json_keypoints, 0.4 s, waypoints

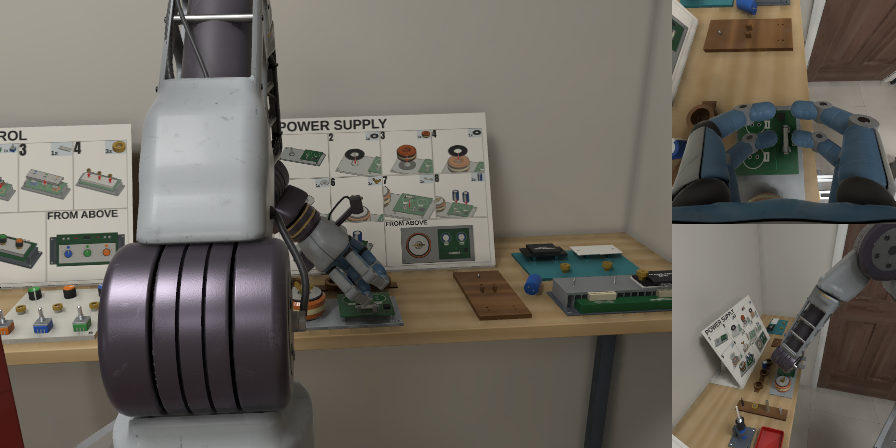R 810 125 55, 40 -60 -70, -83 -56 1, 14, tips 18 -15 131, 18 15 131, -18 16 131, -18 -16 131. Base. Camera -15 -300 476, 81 49 -32, 51 -86 -2
{"arm": {"points": [762.2, 196.6, 139.0, 824.1, 134.5, 55.2, 795.7, 115.1, 55.6], "thumb": [17.9, -15.5, 130.8], "index": [18.4, 14.9, 130.5], "middle": [-18.4, 15.9, 131.0], "ring": [-18.4, -15.9, 130.9]}, "base": [0.0, 0.0, 0.000]}

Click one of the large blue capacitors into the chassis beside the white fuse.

{"arm": {"points": [762.3, 196.6, 151.0, 824.7, 134.9, 67.2, 795.1, 114.7, 67.7], "thumb": [18.0, -16.5, 131.8], "index": [18.4, 16.5, 131.5], "middle": [-18.4, 16.5, 131.8], "ring": [-18.4, -16.5, 131.5]}, "base": [-0.2, -0.2, 0.000]}
